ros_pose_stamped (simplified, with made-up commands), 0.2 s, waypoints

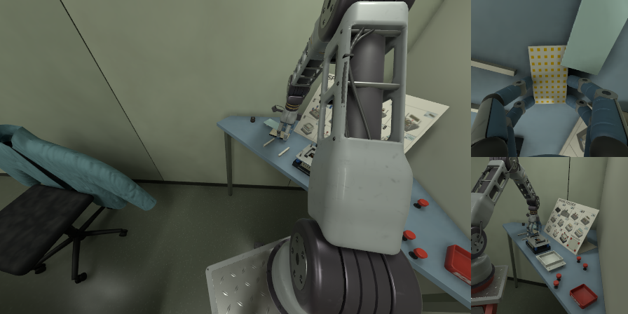R 846 -272 15, 0 0 -100, 66 -75 0, 51, tips 19 -33 147, 18 35 146, -18 35 146, -18 -33 146. Base. Camera 307 166 527, 66 -21 -73, -30 -95 0
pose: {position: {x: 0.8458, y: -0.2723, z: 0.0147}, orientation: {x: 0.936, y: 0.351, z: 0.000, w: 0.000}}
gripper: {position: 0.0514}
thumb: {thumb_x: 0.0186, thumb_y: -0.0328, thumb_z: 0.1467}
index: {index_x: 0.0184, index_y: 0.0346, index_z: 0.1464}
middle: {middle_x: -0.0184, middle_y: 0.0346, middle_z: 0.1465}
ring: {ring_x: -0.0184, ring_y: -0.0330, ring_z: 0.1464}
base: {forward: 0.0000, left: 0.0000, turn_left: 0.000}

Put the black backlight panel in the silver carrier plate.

pose: {position: {x: 0.8430, y: -0.2745, z: 0.0137}, orientation: {x: 0.936, y: 0.351, z: 0.000, w: -0.001}}
gripper: {position: 0.0364}
thumb: {thumb_x: 0.0186, thumb_y: -0.0231, thumb_z: 0.1450}
index: {index_x: 0.0184, index_y: 0.0226, index_z: 0.1447}
middle: {middle_x: -0.0184, middle_y: 0.0216, middle_z: 0.1447}
ring: {ring_x: -0.0184, ring_y: -0.0222, ring_z: 0.1447}
